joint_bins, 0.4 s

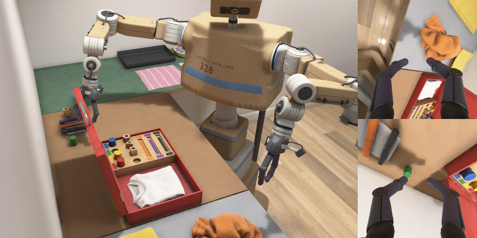R joints 112 56 -116 95 -63 -2 34, 488 -413 109, 35 1 -94, -7 100 -1, 42, tips 0 -30 147, 0 29 147. L joints 94 60 -79 115 -84 -14 -42, 451 351 147, 43 -4 -90, 89 -10 44, 40, tips 0 28 146, 0 -28 147. Torso joints 463. Base. Camera 1283 555 905, -70 -45 -55, -54 84 1

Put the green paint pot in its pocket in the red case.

110 114 117 86 159 130 126 85 128 128 128 128 128 128 128 128 128 129 128 128 128 80 128 128 128 128 128 128 128 128 128 128
